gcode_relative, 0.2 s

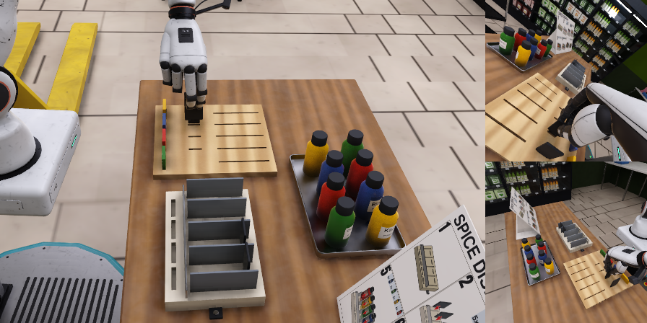R 465 219 933, 0 -5 -100, 14 -99 5, 0, tips 21 56 176, 34 77 178, 10 77 177, -14 60 80, -31 59 73. Base. Camera 534 -839 1644, 5 76 -65, 100 -1 6

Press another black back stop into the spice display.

G91 G1 X0.1 Y0.1 Z20.3
